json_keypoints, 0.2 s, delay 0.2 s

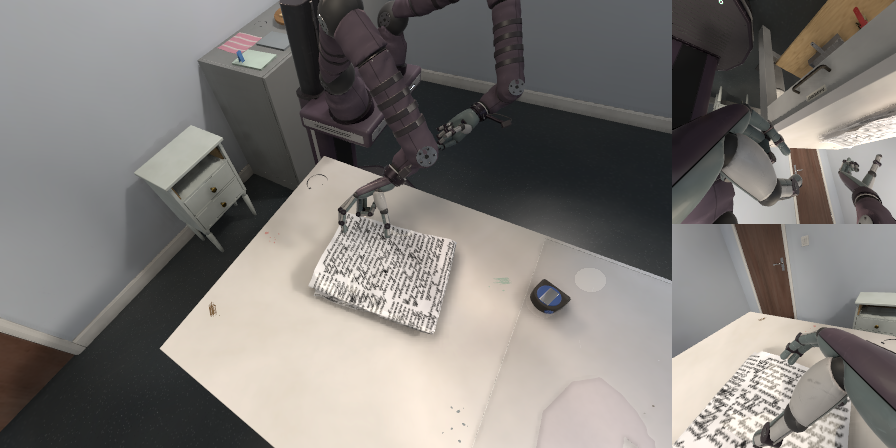R 385 -593 1017, 22 -68 -70, -95 -31 0, 102, tips 15 -16 140, 24 100 141, 6 100 141, -9 32 70, -22 31 63. L 430 -183 1013, -31 -92 23, 42 9 90, 16, tips 15 -19 139, 15 -65 141, 6 -35 80, -9 -32 70, -22 -32 62. Camera 664 -994 1754, -40 42 -81, 83 54 -13
{"right": {"points": [358.4, -511.2, 1100.7, 442.7, -574.3, 1016.9, 327.1, -611.8, 1017.0], "thumb": [14.7, -16.3, 139.5], "index": [23.9, 100.1, 140.6], "middle": [6.5, 100.3, 140.7], "ring": [-8.7, 32.4, 70.2], "little": [-22.1, 31.5, 62.6]}, "left": {"points": [467.2, -72.3, 984.9, 437.8, -181.3, 1029.1, 423.0, -184.6, 997.0], "thumb": [14.9, -19.3, 139.4], "index": [15.0, -65.0, 140.8], "middle": [6.3, -34.6, 80.1], "ring": [-9.0, -31.9, 70.3], "little": [-22.1, -31.9, 62.4]}}

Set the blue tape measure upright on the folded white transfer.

{"right": {"points": [412.4, -494.2, 1115.9, 505.5, -542.6, 1031.6, 397.1, -598.2, 1031.9], "thumb": [14.8, -15.7, 140.0], "index": [23.8, 100.2, 140.6], "middle": [6.2, 100.0, 140.7], "ring": [-8.9, 32.3, 70.5], "little": [-22.3, 31.5, 62.0]}, "left": {"points": [467.1, -72.3, 984.9, 437.9, -181.4, 1029.4, 422.8, -184.7, 996.7], "thumb": [14.5, -19.7, 139.7], "index": [14.8, -65.1, 140.8], "middle": [6.2, -34.7, 80.3], "ring": [-9.0, -31.9, 70.4], "little": [-22.4, -32.5, 62.2]}}
